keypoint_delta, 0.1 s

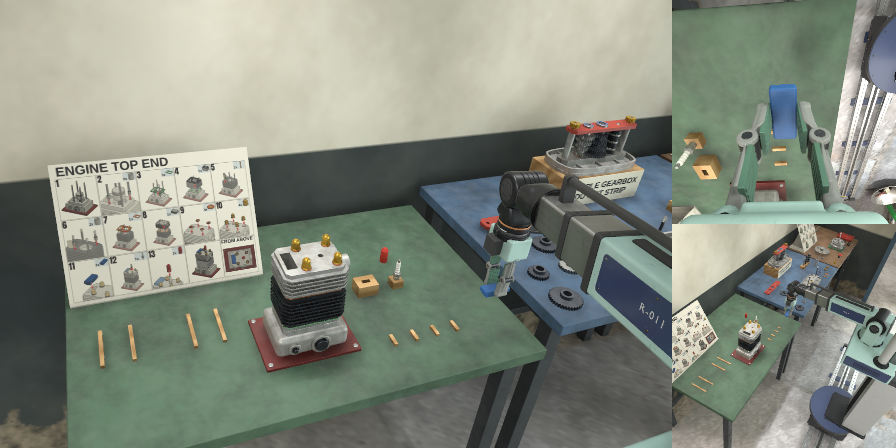R 393 727 948, 0 100 0, 35 0 -94, 24. Base. Camera 850, 4 54 84, 100 -8 0

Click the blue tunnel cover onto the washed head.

R441442490494500482506500518 B500500500
